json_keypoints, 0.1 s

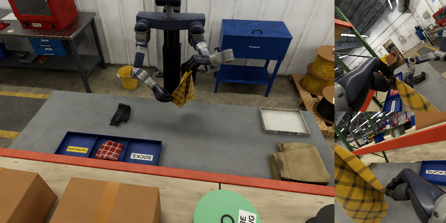R 605 84 222, -13 83 -55, 98 18 5, 0, tips 14 40 125, 21 50 126, 3 48 126, -13 47 122, -28 49 110. L 566 184 431, 7 -61 -79, -10 78 -62, 0, tips 16 -42 122, 21 -57 125, 4 -57 124, -13 -54 122, -27 -55 110. Base. Camera 1714 217 1183, -71 -11 -70, -13 99 -2
{"right": {"points": [620.0, -15.4, 288.3, 594.8, 81.9, 222.0, 614.5, 85.6, 223.0], "thumb": [13.7, 39.7, 125.5], "index": [21.0, 50.4, 125.7], "middle": [2.5, 48.4, 126.1], "ring": [-12.7, 46.9, 121.9], "little": [-28.0, 48.6, 109.6]}, "left": {"points": [557.5, 257.6, 525.6, 565.2, 191.9, 425.1, 567.2, 176.3, 437.4], "thumb": [15.9, -42.2, 122.2], "index": [20.7, -56.6, 124.7], "middle": [3.9, -57.3, 123.9], "ring": [-12.6, -53.8, 121.8], "little": [-27.2, -55.5, 109.6]}, "base": [0.0, 0.0, 0.000]}

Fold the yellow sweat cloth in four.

{"right": {"points": [614.0, -26.6, 300.8, 593.0, 65.5, 226.1, 613.0, 68.8, 227.3], "thumb": [17.2, 63.9, 115.7], "index": [19.7, 37.8, 120.7], "middle": [4.5, 41.7, 122.6], "ring": [-12.6, 47.5, 121.9], "little": [-27.9, 48.5, 109.6]}, "left": {"points": [557.5, 259.7, 521.4, 565.5, 193.9, 420.8, 567.6, 178.3, 433.1], "thumb": [17.2, -52.3, 118.0], "index": [20.0, -50.2, 122.1], "middle": [4.0, -55.3, 123.1], "ring": [-12.6, -54.6, 121.8], "little": [-27.2, -55.4, 109.6]}, "base": [0.3, 0.0, 0.000]}
